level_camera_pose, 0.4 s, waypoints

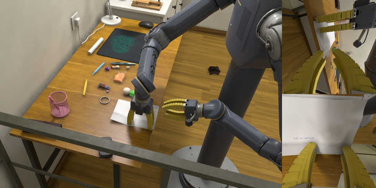R 47 946 825, 0 100 0, 96 0 -28, 76. L 163 908 885, -90 31 30, -29 -95 11, 24. Camera 953, 4 68 74, 100 -5 0
R512737456500600500596500472076 L541727471410531530471405511024

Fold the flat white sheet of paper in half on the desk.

R512738456500600500596500472074 L544726470410531530471405511022
